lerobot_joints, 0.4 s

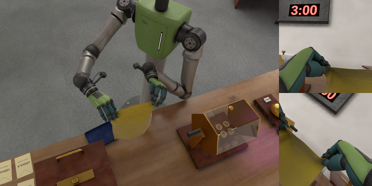R joints 60 6 -41 72 96 -51 -51, 621 148 288, 16 68 -71, 7 71 70, 0, tips 15 43 124, 22 53 126, 5 49 126, -12 47 122, -28 49 109. L joints 11 15 -38 137 -79 -96 84, 447 248 279, 84 39 -38, 4 -73 -68, 0, tips 12 -46 124, 22 -50 126, 1 -51 126, -13 -46 121, -27 -49 109. Camera 928 447 1094, -49 -29 -82, -59 81 6
{"right_j1.pos": 59.7, "right_j2.pos": 6.4, "right_j3.pos": -41.4, "right_j4.pos": 72.3, "right_j5.pos": 96.2, "right_j6.pos": -51.2, "right_j7.pos": -51.1, "right_grip.pos": 0, "right_thumb_x.pos": 14.8, "right_thumb_y.pos": 42.8, "right_thumb_z.pos": 124.3, "right_index_x.pos": 22.5, "right_index_y.pos": 53.0, "right_index_z.pos": 126.5, "right_middle_x.pos": 4.5, "right_middle_y.pos": 48.8, "right_middle_z.pos": 125.7, "right_ring_x.pos": -12.4, "right_ring_y.pos": 47.5, "right_ring_z.pos": 122.0, "right_little_x.pos": -27.9, "right_little_y.pos": 48.6, "right_little_z.pos": 109.5, "left_j1.pos": 10.6, "left_j2.pos": 14.8, "left_j3.pos": -37.8, "left_j4.pos": 137.3, "left_j5.pos": -78.8, "left_j6.pos": -96.1, "left_j7.pos": 83.7, "left_grip.pos": 0, "left_thumb_x.pos": 12.4, "left_thumb_y.pos": -45.6, "left_thumb_z.pos": 124.0, "left_index_x.pos": 21.6, "left_index_y.pos": -50.4, "left_index_z.pos": 125.7, "left_middle_x.pos": 1.3, "left_middle_y.pos": -50.8, "left_middle_z.pos": 125.7, "left_ring_x.pos": -12.8, "left_ring_y.pos": -46.5, "left_ring_z.pos": 121.1, "left_little_x.pos": -27.5, "left_little_y.pos": -49.3, "left_little_z.pos": 109.4}

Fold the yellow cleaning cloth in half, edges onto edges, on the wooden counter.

{"right_j1.pos": 58.8, "right_j2.pos": 6.6, "right_j3.pos": -41.4, "right_j4.pos": 72.9, "right_j5.pos": 95.7, "right_j6.pos": -50.2, "right_j7.pos": -51.2, "right_grip.pos": 0, "right_thumb_x.pos": 21.8, "right_thumb_y.pos": 85.9, "right_thumb_z.pos": 96.9, "right_index_x.pos": 17.6, "right_index_y.pos": 23.9, "right_index_z.pos": 111.7, "right_middle_x.pos": 5.0, "right_middle_y.pos": 35.9, "right_middle_z.pos": 118.3, "right_ring_x.pos": -12.4, "right_ring_y.pos": 47.4, "right_ring_z.pos": 122.0, "right_little_x.pos": -27.8, "right_little_y.pos": 48.6, "right_little_z.pos": 109.5, "left_j1.pos": 10.2, "left_j2.pos": 15.6, "left_j3.pos": -37.6, "left_j4.pos": 137.3, "left_j5.pos": -80.1, "left_j6.pos": -96.5, "left_j7.pos": 82.6, "left_grip.pos": 0, "left_thumb_x.pos": 21.4, "left_thumb_y.pos": -87.2, "left_thumb_z.pos": 97.6, "left_index_x.pos": 18.2, "left_index_y.pos": -24.4, "left_index_z.pos": 112.3, "left_middle_x.pos": 5.5, "left_middle_y.pos": -38.0, "left_middle_z.pos": 118.7, "left_ring_x.pos": -12.8, "left_ring_y.pos": -46.4, "left_ring_z.pos": 121.1, "left_little_x.pos": -27.5, "left_little_y.pos": -49.5, "left_little_z.pos": 109.4}
